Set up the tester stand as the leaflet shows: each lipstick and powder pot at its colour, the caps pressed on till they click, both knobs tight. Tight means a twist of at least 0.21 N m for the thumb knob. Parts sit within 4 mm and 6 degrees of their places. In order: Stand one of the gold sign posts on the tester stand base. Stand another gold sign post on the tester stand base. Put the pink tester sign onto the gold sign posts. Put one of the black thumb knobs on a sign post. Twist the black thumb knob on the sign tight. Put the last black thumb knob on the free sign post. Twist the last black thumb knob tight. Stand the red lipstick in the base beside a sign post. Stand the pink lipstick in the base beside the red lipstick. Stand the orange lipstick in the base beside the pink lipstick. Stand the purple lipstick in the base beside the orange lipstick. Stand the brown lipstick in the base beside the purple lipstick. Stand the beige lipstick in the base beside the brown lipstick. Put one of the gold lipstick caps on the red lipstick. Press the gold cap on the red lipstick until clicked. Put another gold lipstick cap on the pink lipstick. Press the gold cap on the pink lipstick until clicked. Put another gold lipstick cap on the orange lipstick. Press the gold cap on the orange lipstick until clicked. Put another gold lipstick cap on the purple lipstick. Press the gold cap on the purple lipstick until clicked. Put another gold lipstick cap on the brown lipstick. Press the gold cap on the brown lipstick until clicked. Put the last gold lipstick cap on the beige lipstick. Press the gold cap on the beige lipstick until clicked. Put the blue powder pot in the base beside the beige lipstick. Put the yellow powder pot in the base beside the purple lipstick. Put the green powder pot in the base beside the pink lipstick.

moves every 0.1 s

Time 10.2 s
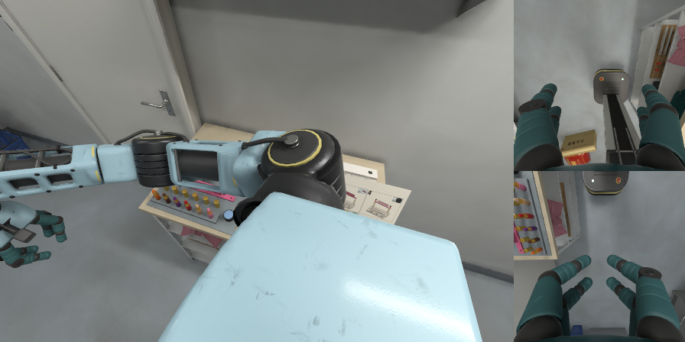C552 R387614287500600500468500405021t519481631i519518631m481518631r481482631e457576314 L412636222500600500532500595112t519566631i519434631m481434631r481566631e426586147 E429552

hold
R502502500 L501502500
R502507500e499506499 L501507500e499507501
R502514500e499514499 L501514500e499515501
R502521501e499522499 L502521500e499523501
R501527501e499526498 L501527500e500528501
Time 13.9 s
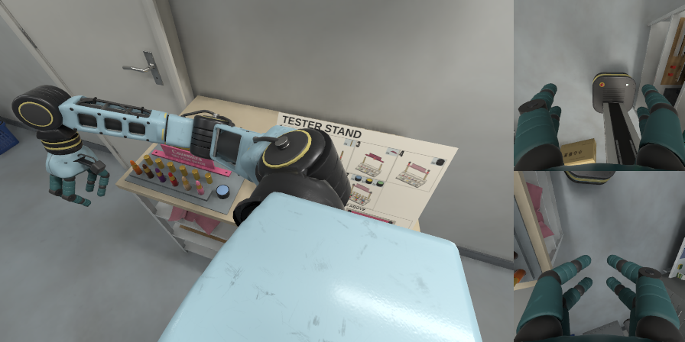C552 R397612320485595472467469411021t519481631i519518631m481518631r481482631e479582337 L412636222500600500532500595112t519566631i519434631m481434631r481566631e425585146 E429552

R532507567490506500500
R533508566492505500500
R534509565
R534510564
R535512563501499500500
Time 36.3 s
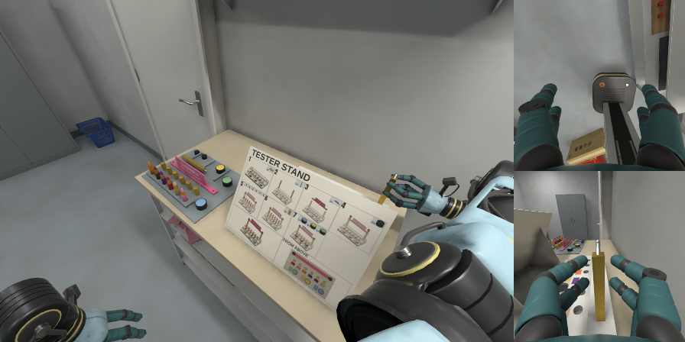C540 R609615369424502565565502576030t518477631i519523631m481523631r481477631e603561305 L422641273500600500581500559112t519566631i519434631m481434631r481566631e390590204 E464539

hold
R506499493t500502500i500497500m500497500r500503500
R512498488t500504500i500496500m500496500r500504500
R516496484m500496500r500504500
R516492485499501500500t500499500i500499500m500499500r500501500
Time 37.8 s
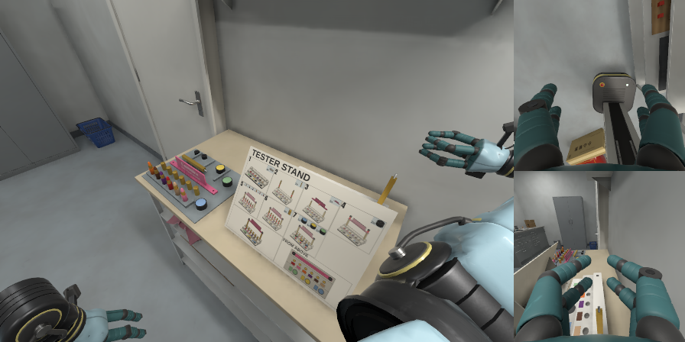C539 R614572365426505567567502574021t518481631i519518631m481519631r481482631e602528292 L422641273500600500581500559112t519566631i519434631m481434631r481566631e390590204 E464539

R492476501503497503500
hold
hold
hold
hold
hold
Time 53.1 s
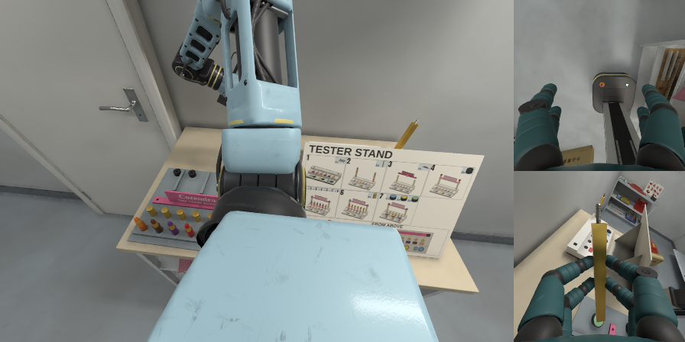C548 R509582384587549498520462410009t518488629i519513630m481513630r481488630e500508339 L415637202500600500511500599112t519566631i519434631m481434631r481566631e444587132 E417548

R563527518511498479500
R561532518513501479500
R559535517515503480500t500526484
R557536518516505481500e488545528
R557536519516506481500e493554529
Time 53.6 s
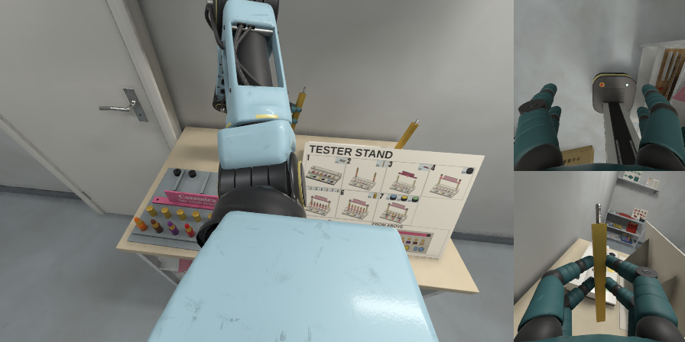C548 R533595392597523501506476403009t518488629i519513630m481513630r481488630e497519347 L415638202500600500511500599112t519566631i519434631m481434631r481566631e444587131 E417548

R558537520516507482500
R559535522516508483500
R558532522516508486500
R549525520513507489500
R539517515510506493500
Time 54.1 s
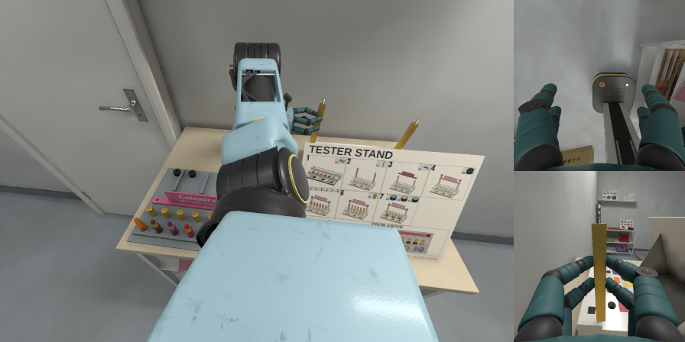C548 R555608401600502491491496400009t518488629i519513630m481513630r481488630e502545356 L415637202500600500511500599112t519566631i519434631m481434631r481566631e444587131 E417548

R525509509
R514504504504501498500
R506501501502500499500
hold
hold
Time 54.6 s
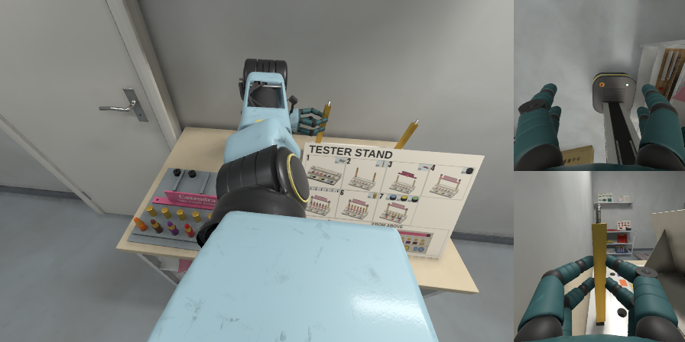C548 R559610403599500488488501401009t518488629i519513630m481513630r481488630e506553357 L415638202500600500511500599112t519566631i519434631m481434631r481566631e444587131 E417548

hold
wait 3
R500500500500506500500
R500501501500511500500
R501502500500512500500t500526485m500459468r500541466
R502503499
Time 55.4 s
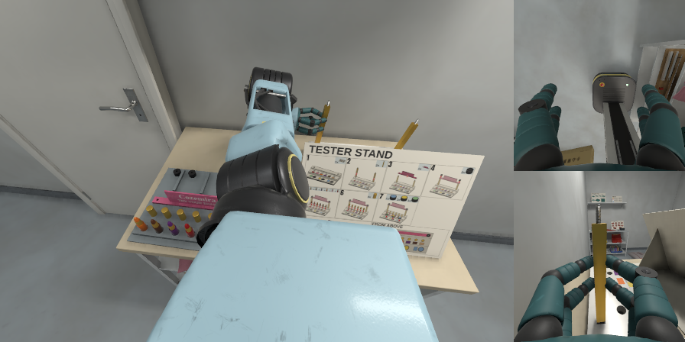C548 R559610404598501480480501402009t518488629i519513630m481513630r481488630e509560357 L415638202500600500511500599112t519566631i519434631m481434631r481566631e444587131 E417548

R502507498
R501512498
R501516498
R501518498
R502518499
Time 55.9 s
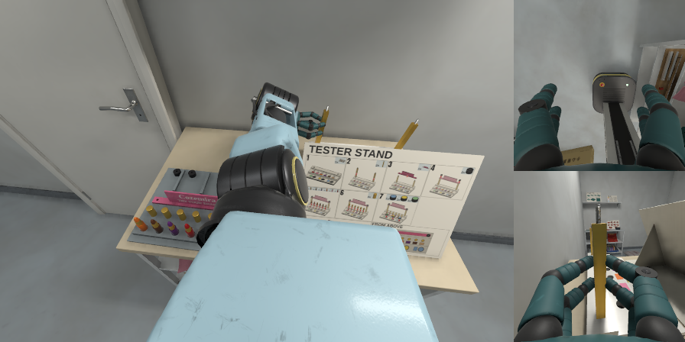C548 R559615404597500477477501403009t518488629i519513630m481513630r481488630e512568356 L415638202500600500511500599112t519566631i519434631m481434631r481566631e444587131 E417548

R501518498
R501515498
R501511498
R501506498
hold
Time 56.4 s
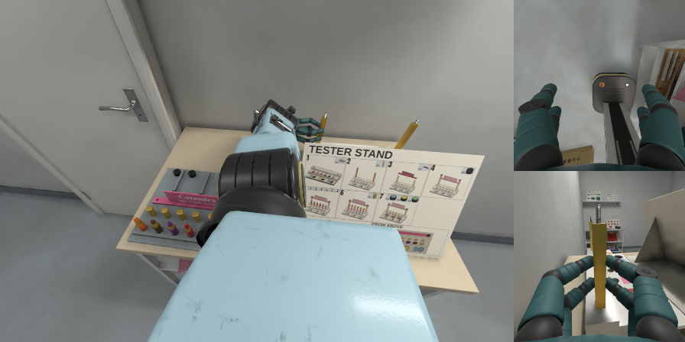C548 R559621403597500477477501403009t518488629i519513630m481513630r481488630e512577353 L415638202500600500511500599112t519566631i519434631m481434631r481566631e444587131 E417548

hold
hold
R501500499
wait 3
Rt500514494i500476487m500476487r500524486
Rt500499500i500499500m500501500r500501500
Rt500498500i500502500m500502500r500498500
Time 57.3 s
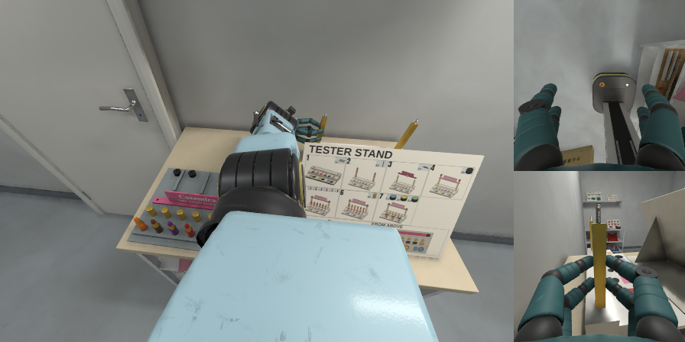C548 R559621404597500477477501403010t518487630i519513630m481514630r481487631e512578353 L415638202500600500511500599112t519566631i519434631m481434631r481566631e444587132 E417548

Rt500496500i500504500m500504500r500496500
Rt500493500i500508500m500507500r500492500
Rt500491501i500509500m500508500r500490500
Rt500494501i500506500m500506500r500493500
Rm500503501
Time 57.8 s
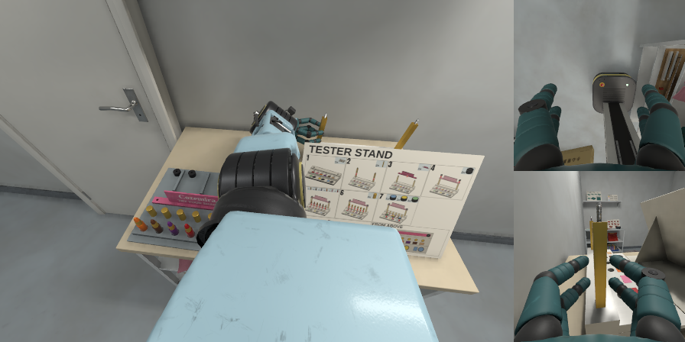C548 R559622403597500477477501403029t518478630i519523631m481522630r481478631e511578353 L415638202500600500511500599112t519566631i519434631m481434631r481566631e444587131 E417548

hold
hold
R495492500t500502500i500496499m500496499r500504499
R490485501t500509498i500485496m500486496r500515496
R484478502t500503500i500494499m500493499r500506499
R481475501501500501500t500510497i500484495m500483494r500516495
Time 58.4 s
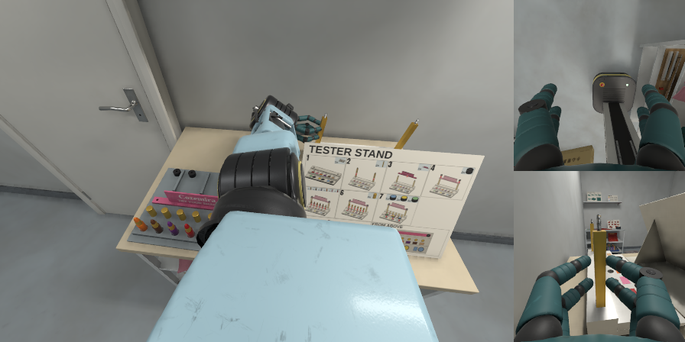C548 R556618404597500478478501403016t518483630i519514629m481515629r481485629e511574354 L415638202500600500511500599112t519566631i519434631m481434631r481566631e444587131 E417548

R475476495501500505500t500496501i500507502m500506502r500494502
R469478486500500509500
R459480472499501515500t500494502
R452483460499502520500
R447485452499503524500i500502501
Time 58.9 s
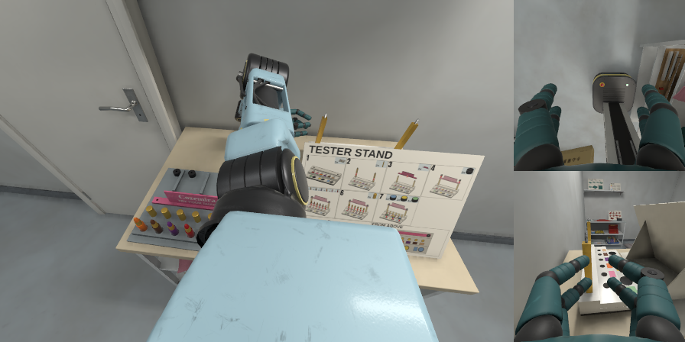C548 R542610398597514479480497402025t518479631i519520631m481520631r481480631e503549357 L415638202500600500511500599112t519566631i519434631m481434631r481566631e444587131 E417548

R446488450500503526500
R444491452500503526500
R443493456500503526500
R440496459500503526500
R438498461501503526500
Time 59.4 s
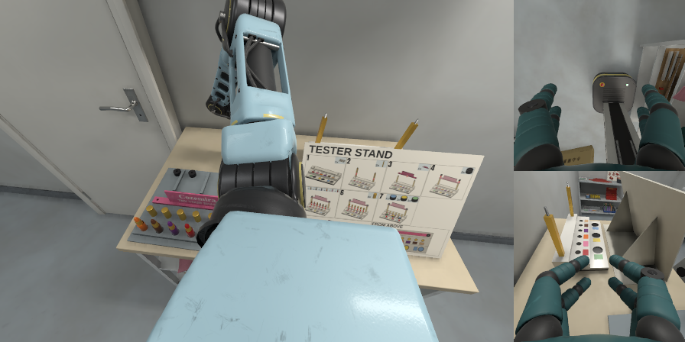C548 R519608380586546478481490402026t518479631i519521631m481521631r481479631e500524350 L415638202500600500512500599112t519566631i519434631m481434631r481566631e444587132 E417548

R437501462501503525500
R437503463501503525500
R437507464501503525500
R437510466501502524500
R437514467501502524500
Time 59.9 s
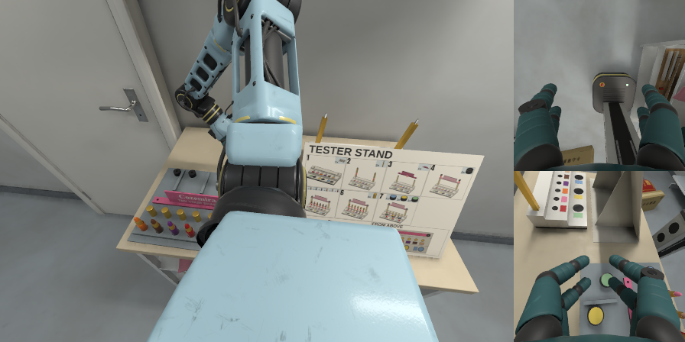C548 R492610365565573478482486403026t518479631i519521631m481521631r481479631e504518347 L415638202500600500511500599112t519566631i519434631m481434631r481566631e444587132 E417548

R437517468501501523500
R437520468501501524500
R437522469501501523500
R439522470501502523500
R442522472501503522500
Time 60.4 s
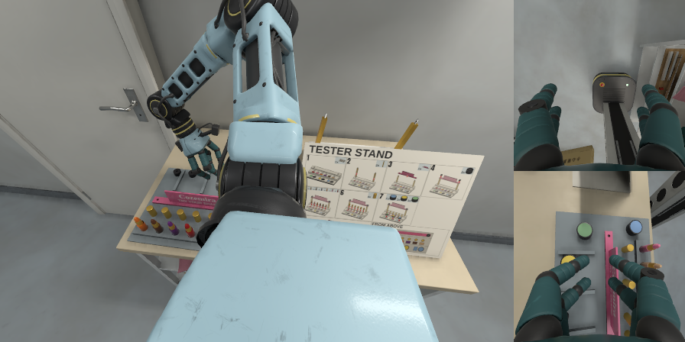C548 R466619352540589479487483402026t518479631i519521631m481521631r481479631e503523350 L415638202500600500511500599112t519566631i519434631m481434631r481566631e444587132 E417548

R451519477500503519500
R463515483499502515500
R476509490499502510500
hold
R495501498
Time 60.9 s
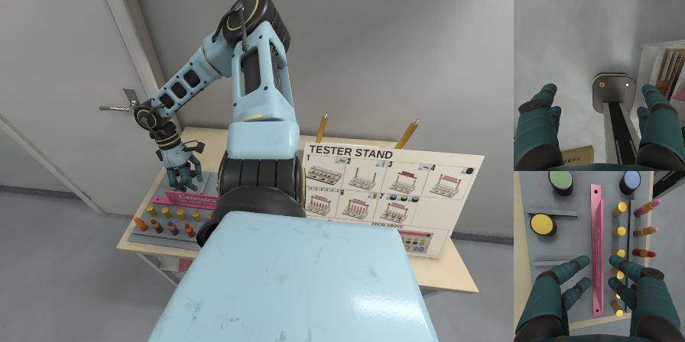C548 R451625346523595477487480403026t518479631i519521631m481521631r481479631e502529353 L415638202500600500511500599112t519566631i519434631m481434631r481566631e444587131 E417548

hold
hold
hold
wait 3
R504511495500500501500
R506523492
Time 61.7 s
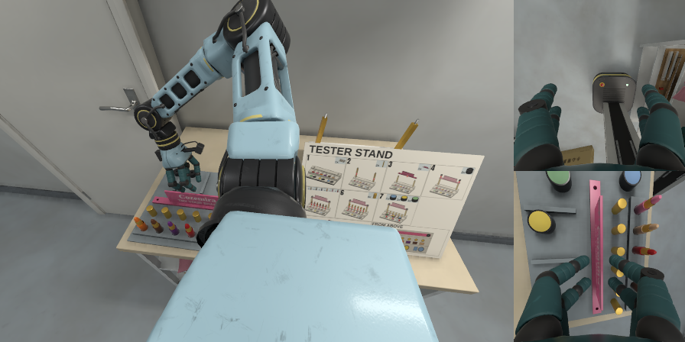C548 R451626346521595477487480403026t518479631i519521631m481521631r481479631e502530353 L415638202500600500511500599112t519566631i519434631m481434631r481566631e444587132 E417548

R507529491
R506526493
R505520494
R504514495
R504509496
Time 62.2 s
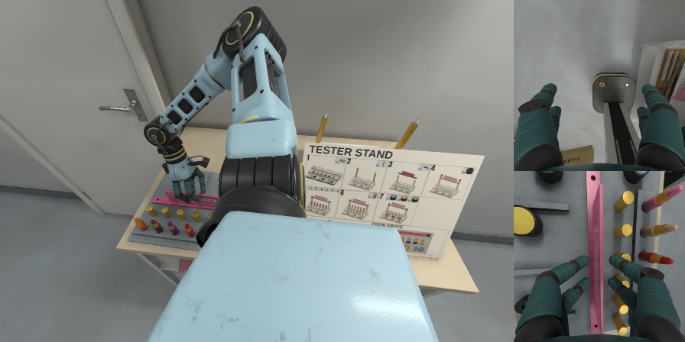C548 R453636343521595477487479403026t518479631i519521631m481521631r481479631e501535355 L415638202500600500511500599112t519566631i519434631m481434631r481566631e444587131 E417548

hold
hold
hold
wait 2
Rt500504500i500494500m500495500r500504500
hold
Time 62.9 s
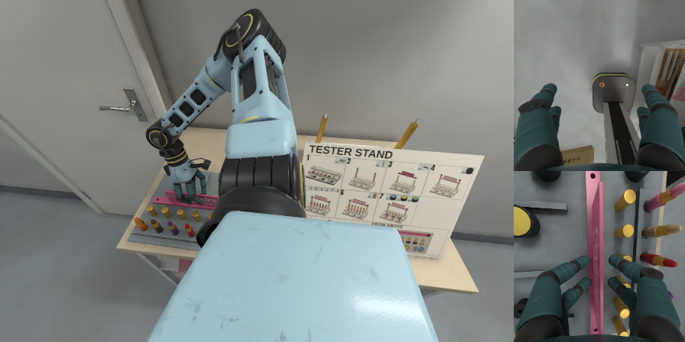C548 R453637343521595477487479403022t518481631i519519631m481519631r481481631e501536355 L415638202500600500511500599112t519566631i519434631m481434631r481566631e444587132 E417548

Rt500505500m500495500r500504500
Rt500505500i500494500m500495500r500504500
Rt500504500i500494500m500495500r500504500
Rt500505500m500495500r500504500
Rt500505500i500494500m500495500r500504500
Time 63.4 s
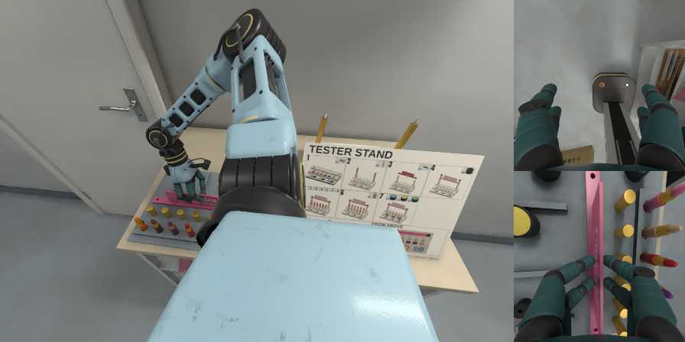C548 R453637343521595477487479403007t518488631i519511631m481512631r481486631e501536355 L415638202500600500511500599112t519566631i519434631m481434631r481566631e444587132 E417548

Ri500494500m500495500r500504500
Rt500505500i500494500m500495500r500504500
Rt500503500i500499499m500495500r500504500
Rt500501499i500496498m500499499r500501499
Rt500512494i500478488m500482490r500518491
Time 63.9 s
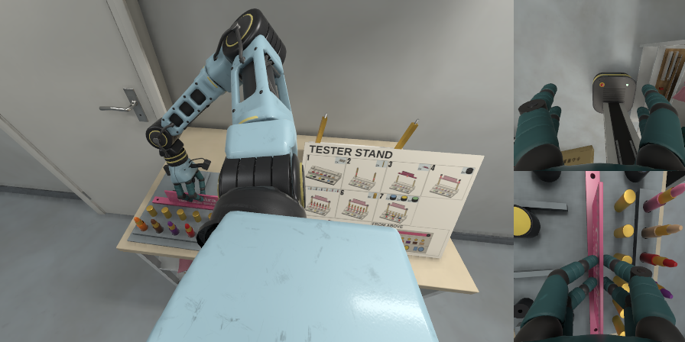C548 R453637343521595477487479403002t518491631i519509632m481508631r481489631e501536355 L415638202500600500511500599112t519566631i519434631m481434631r481566631e444587132 E417548

Rt500523486i500463474m500467476r500533477
Rt500530479i500456461m500459464r500542465
Ri500458463m500461466r500540467
hold
Rt500528481r500539468
R501494499
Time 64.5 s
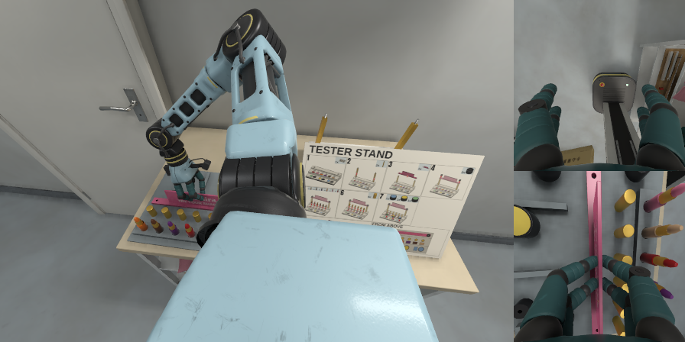C548 R453637343521595477487479403000t518493630i519507631m481506630r481492630e501536355 L415638202500600500511500599112t519566631i519434631m481434631r481566631e444587131 E417548

R501485499
R502476501
R505471504
R512466512499499499500
R521462523499498497500
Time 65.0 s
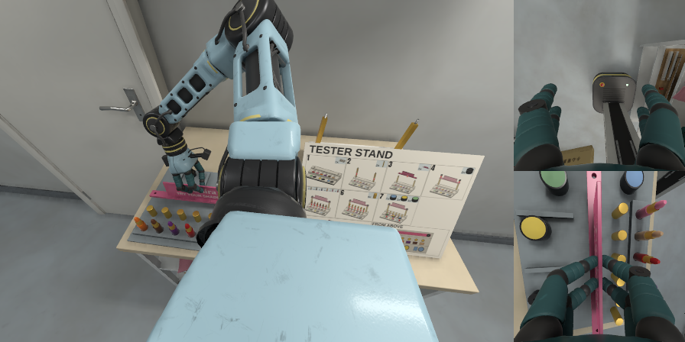C548 R455627345521595477488479403000t518493630i519507631m481506630r481492630e503529352 L415638202501600500511500599112t519566631i519434631m481434631r481566631e444587132 E417548

R529458534499497496500
R535457541499497495500
R538457545499497494500
R541459545499497494500
R543460545499497494500
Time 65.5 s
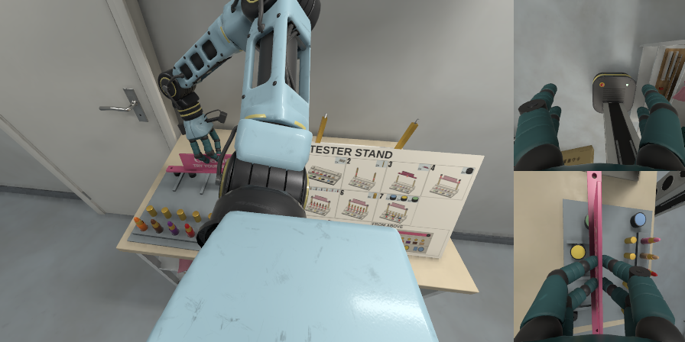C548 R469610362528593476490478403000t518493630i519507631m481506630r481492630e511518346 L415638202500600500511500599112t519566631i519434631m481434631r481566631e444587131 E417548

R545461545500498495500
R547462545
R549463544501500496500
R550464543502501497500
R551465543503501497500
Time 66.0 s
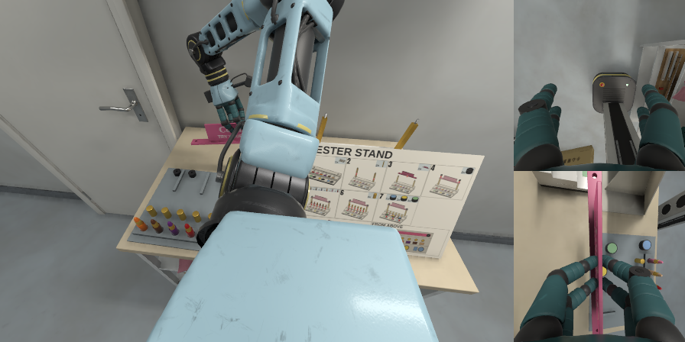C548 R488596381532592477490479403000t518493629i519507631m481506630r481492630e517513342 L415638202500600500511500599112t519566631i519434631m481434631r481566631e444587131 E417548

R552465542503501497500
R553466541503502498500
R555467539503502498500
R558468537504502499500
R561470533
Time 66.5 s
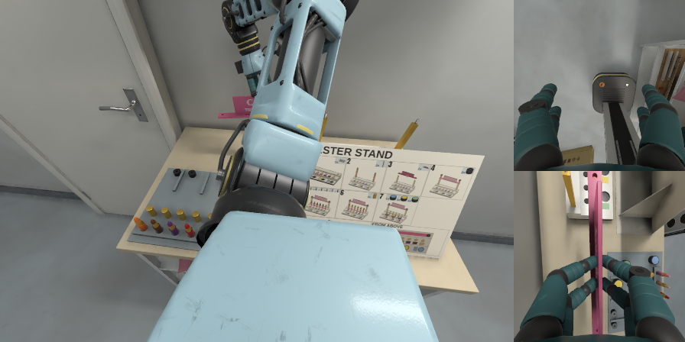C548 R510582398532592479487483402000t518493629i519507631m481506630r481492630e521513340 L415638202500600500511500599112t519566631i519434631m481434631r481566631e444587131 E417548

R564472529504501499500
R567474524503501500500
R570476519503500500500
R572478513502499501500
R574481507502499501500
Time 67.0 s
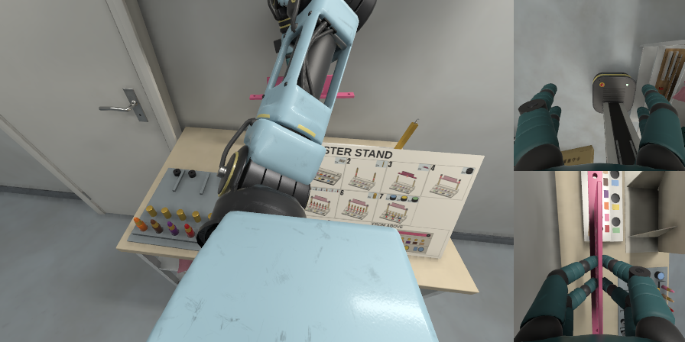C548 R537573407530594482486485402000t518493629i519507631m481506630r481492630e527516340 L415638202500600500511500599112t519566631i519434631m481434631r481566631e444587131 E417548

R574483501502498502500
R575486496502498502500t501527482i500458462m500461465
R575490492502498502500
R576495490502498502500
R575502489503498502500
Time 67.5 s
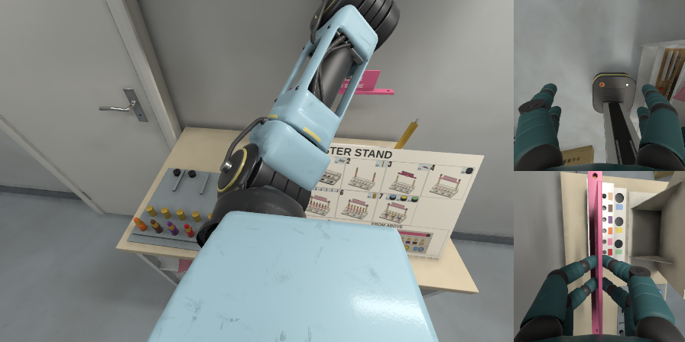C548 R567569405525596485489487401000t519493629i519507631m481506630r481492630e536521339 L415638202500600500511500599112t519566631i519434631m481434631r481566631e444587131 E417548

R573510488503498502500
R569520487503499501500
R562529486504500500500
R550533488504501500500
R536532490504501499500
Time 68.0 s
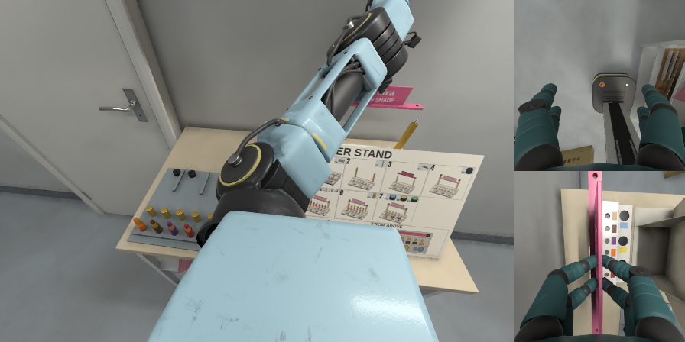C548 R593579400522597489490492401000t519493629i519507631m481506630r481492630e545533339 L415637202500600500511500599112t519566631i519434631m481434631r481566631e444587131 E417548

R522524493
R512514496
hold
hold
hold
hold
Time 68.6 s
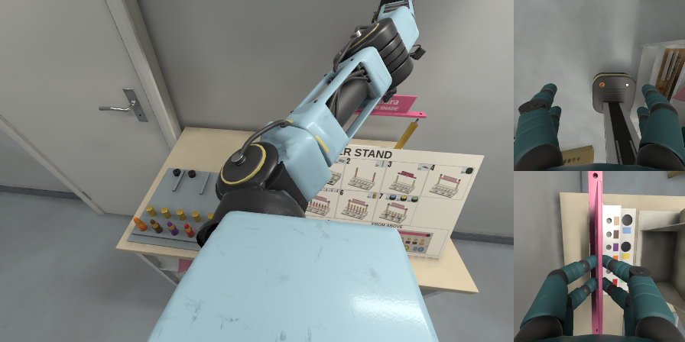C548 R597585400523597491489493401000t519493629i519507631m481506630r481492630e548535337 L415638202500600500511500599112t519566631i519434631m481434631r481566631e444587131 E417548

hold
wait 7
R498501497498501501500
R497502496496501501500
Rt499526483i500458461
R498503497
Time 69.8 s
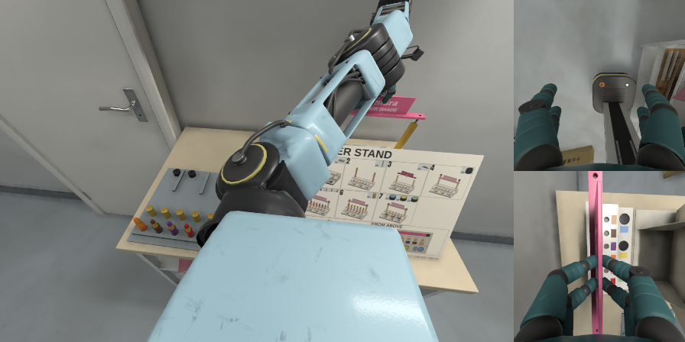C548 R596585399522597488489490401000t518493629i519507631m481506630r481492630e547537339 L415638202500600500511500599112t519566631i519434631m481434631r481566631e444587131 E417548

R499505498
R500508498
R500510498
R500511499
R500511499
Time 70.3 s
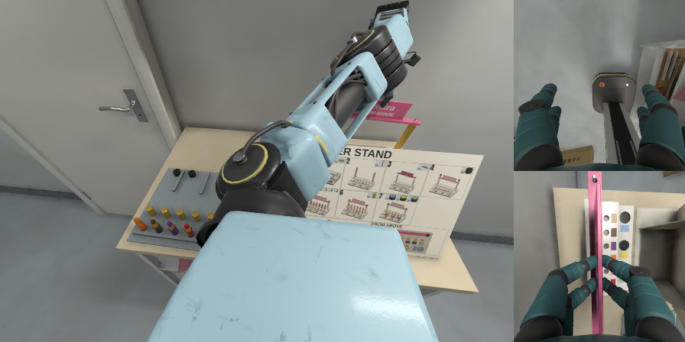C548 R596589399521597487488490401000t518493630i519507631m481506630r481492629e547538339 L415638202500600500511500599112t519566631i519434631m481434631r481566631e444587132 E417548

R500510500
Rr500538470
R500509502
Rt501528481i500458463m500461466r500538468
hold
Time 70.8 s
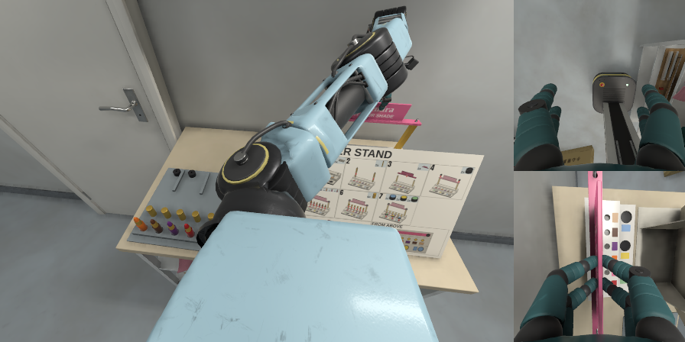C548 R596591399522597487488490401000t519493629i519507631m481506630r481492629e548539338 L415637202500600500511500599112t519566631i519434631m481434631r481566631e444587131 E417548

hold
hold
R500500498t500515492i500475485m500477486r500523487
Rt499500500i500499500m500501500r500501500
Rt500498500i500502500m500502500r500498500
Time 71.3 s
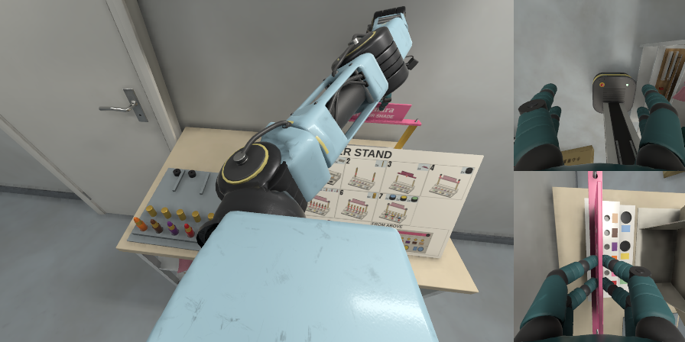C548 R596591399523597487488490401000t518492630i519508632m481508630r481491630e548538338 L415638202500600500511500599112t519566631i519434631m481434631r481566631e444587132 E417548

Rt500496500i500504500m500504500r500496500
Rt500489500i500513499m500511500r500489500
Rt500484501i500517499m500516500r500484501
Rt500488501i500512499m500512500r500489501
Rt500495501i500506500m500507500
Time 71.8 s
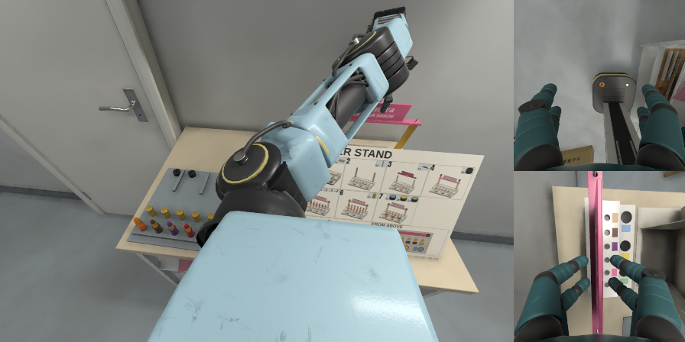C548 R596591399522597487489490401030t519477631i519523631m481522631r481477631e548538338 L415638202500600500511500599112t519566631i519434631m481434631r481566631e444587131 E417548

Ri500501500
hold
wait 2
R499491499
R498482500
R497473500
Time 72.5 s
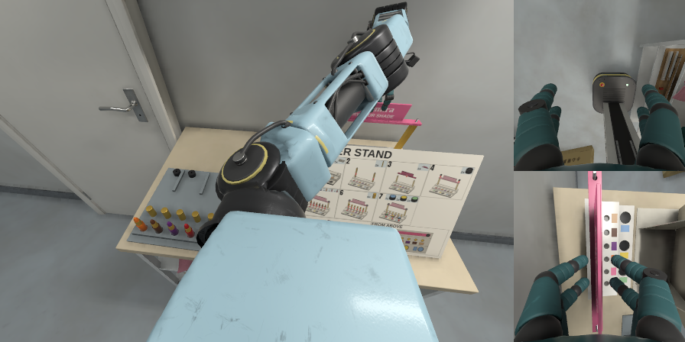C548 R596588399522597487489490401030t519477631i519524631m481523631r481477631e548538338 L415638202500600500511500599112t519566631i519434631m481434631r481566631e444587131 E417548

R497470501
R495470501
R491473501500500499500
R481481502499500497500
R469490503499499495500 L500500499
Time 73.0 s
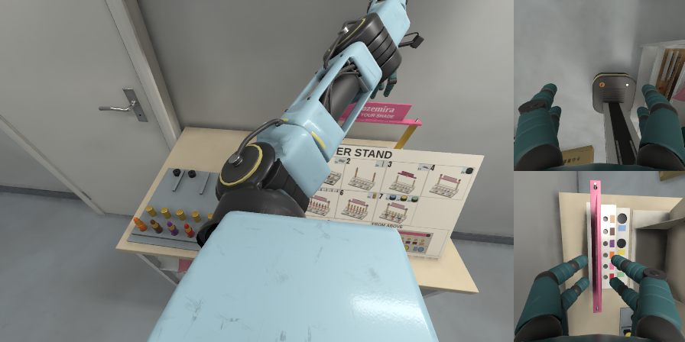C548 R592578400524596487488489401030t519477631i519524631m481523631r481477631e544534340 L415638202500600500511500599112t519566631i519434631m481434631r481566631e444587131 E417548

R454500504498499493500
R441509505498500491500e492467487
R433516507498501490500
R430521508499503490500
R432528508500504491500
